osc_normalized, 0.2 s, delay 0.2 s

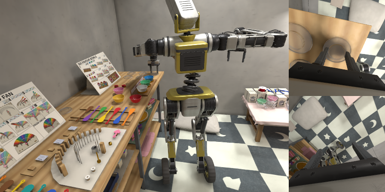R 265 -420 166, 0 0 -100, -60 -80 0, 95. L 576 219 22, 0 0 -100, -27 -96 0, 53. Base. Camera -1094 213 552, 90 7 -43, 3 -100 -9

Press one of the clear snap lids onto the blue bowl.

[0.000, 0.000, 0.000, 0.000, 0.000, 0.000, -0.72, -0.001, -0.001, 0.092, 0.000, 0.000, 0.000, 0.18, 0.000, 0.000, 0.000]
